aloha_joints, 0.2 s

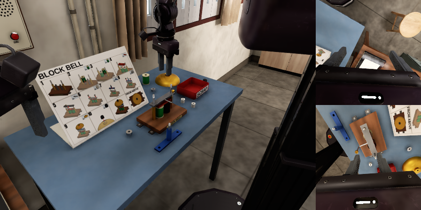R joints 92 41 -109 120 -74 -7 -61, 371 -140 1058, -1 0 -100, 75 -66 0, 43. L joints -32 124 12 100 -60 24 120, 450 442 1157, 0 0 -100, 0 100 0, 110. Torso joints 920. Base. Camera 180 572 1382, 25 -79 -56, -96 -29 0
[-0.554, 2.171, 0.205, 1.744, -1.054, 0.421, 2.088, 1.00, 1.607, 0.721, -1.898, 2.096, -1.294, -0.126, -1.070, 0.39, 0.920, 0.000, 0.000, 0.000]

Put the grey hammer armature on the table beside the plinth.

[-0.553, 2.171, 0.206, 1.746, -1.055, 0.420, 2.090, 1.00, 1.539, 0.645, -1.943, 1.981, -1.214, -0.182, -1.277, 0.39, 0.920, 0.000, 0.000, 0.000]
